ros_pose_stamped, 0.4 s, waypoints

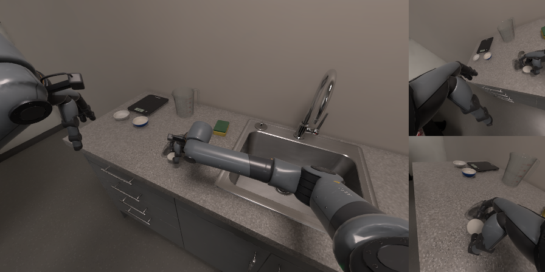R 655 -61 28, -3 44 -90, 99 -9 -8, 23, tips 17 19 108, 26 73 109, 6 44 67, -13 41 59. L 550 153 300, 0 0 -100, -100 0 0, 96, tips 17 13 122, 29 -106 123, 6 -107 125, -18 -107 121. Camera 131 -27 561, 73 -24 -64, -31 -95 0
right_pose: {position: {x: 0.6549, y: -0.0608, z: 0.0284}, orientation: {x: -0.725, y: -0.650, z: -0.140, w: 0.180}}
right_gripper: {position: 0.0226}
right_thumb: {thumb_x: 0.0172, thumb_y: 0.0191, thumb_z: 0.1078}
right_index: {index_x: 0.0263, index_y: 0.0725, index_z: 0.1094}
right_middle: {middle_x: 0.0056, middle_y: 0.0440, middle_z: 0.0667}
right_ring: {ring_x: -0.0134, ring_y: 0.0414, ring_z: 0.0594}
left_pose: {position: {x: 0.5497, y: 0.1533, z: 0.2998}, orientation: {x: 0.707, y: -0.707, z: 0.000, w: 0.000}}
left_gripper: {position: 0.0960}
left_thumb: {thumb_x: 0.0168, thumb_y: 0.0126, thumb_z: 0.1220}
left_index: {index_x: 0.0291, index_y: -0.1060, index_z: 0.1235}
left_middle: {middle_x: 0.0056, middle_y: -0.1069, middle_z: 0.1246}
left_ring: {ring_x: -0.0180, ring_y: -0.1070, ring_z: 0.1210}

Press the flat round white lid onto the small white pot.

right_pose: {position: {x: 0.6731, y: -0.0772, z: 0.0599}, orientation: {x: -0.793, y: -0.565, z: -0.156, w: 0.163}}
right_gripper: {position: 0.0081}
right_thumb: {thumb_x: 0.0180, thumb_y: 0.0230, thumb_z: 0.1068}
right_index: {index_x: 0.0263, index_y: 0.0683, index_z: 0.1082}
right_middle: {middle_x: 0.0056, middle_y: 0.0440, middle_z: 0.0666}
right_ring: {ring_x: -0.0132, ring_y: 0.0413, ring_z: 0.0592}
left_pose: {position: {x: 0.5497, y: 0.1531, z: 0.2999}, orientation: {x: 0.707, y: -0.707, z: 0.000, w: 0.000}}
